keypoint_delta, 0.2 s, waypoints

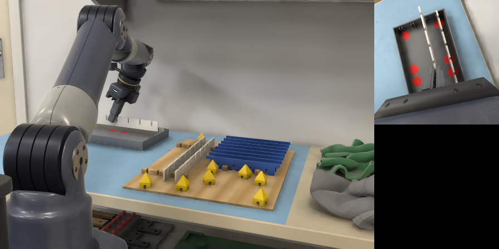R -226 311 1368, -39 91 16, 40 1 92, 3. Base. Camera 1171, 0 23 97, 100 -2 0

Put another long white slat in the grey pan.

R501502500501500504497500496 B500500500
